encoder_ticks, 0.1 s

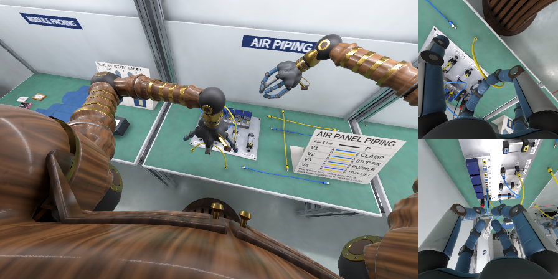R joints 44 90 -95 87 117 -64 -94, 766 -117 344, 0 54 -84, -65 64 41, 28, tips 0 -24 179, 24 0 179, 0 24 179, -23 0 179. L joints 42 76 -94 142 77 -99 99, 413 88 277, 1 0 -100, -100 -1 -1, 0, tips 0 8 164, 116 0 177, 0 -9 164, -129 0 171. Torso joints 443. Base. Camera 103 16 871, 49 13 -86, 25 -97 0
2546,3077,968,3039,3374,1325,976,28,0,-24,179,24,0,179,0,24,179,-23,0,179,2525,2907,979,3658,2926,923,3179,0,0,8,164,116,0,177,0,-9,164,-129,0,171,443,0,0,2048

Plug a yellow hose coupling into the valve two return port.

2546,3077,968,3039,3374,1325,976,47,0,-36,179,36,0,179,0,36,179,-35,0,179,2517,2915,991,3650,2934,921,3161,0,0,-10,147,116,0,177,0,19,137,-129,0,171,443,0,0,2048
